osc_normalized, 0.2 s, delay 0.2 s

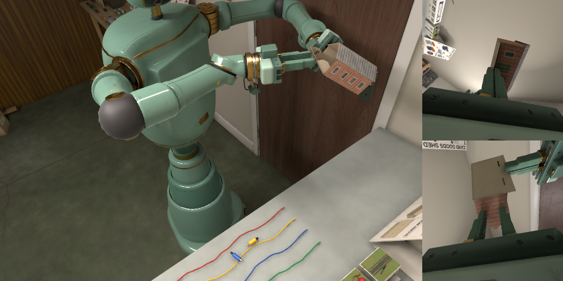R 523 -6 1364, 82 57 0, -57 82 0, 26. L 560 87 1299, 55 -83 0, 50 33 80, 1. Base. Camera 726 -659 1737, -48 56 -68, 83 55 -13

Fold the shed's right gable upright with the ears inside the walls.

[0.000, 0.000, -0.072, 0.006, 0.002, -0.001, 0.53, 0.001, 0.001, -0.002, 0.185, -0.272, -0.004, 1.00, 0.000, 0.000, 0.000]
